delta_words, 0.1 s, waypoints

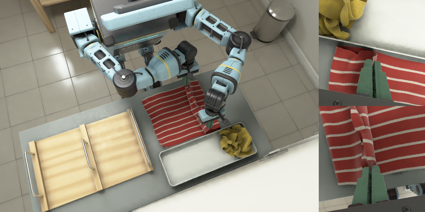R 181 1109 547, 11 95 -29, -94 0 -35, 3. L 285 1108 320, 10 96 -27, -94 0 -35, 2. Base. Camera 1205, 4 94 35, 100 -4 0

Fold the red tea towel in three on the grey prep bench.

R near 1 close 2 L left 1 close 2 B500500500
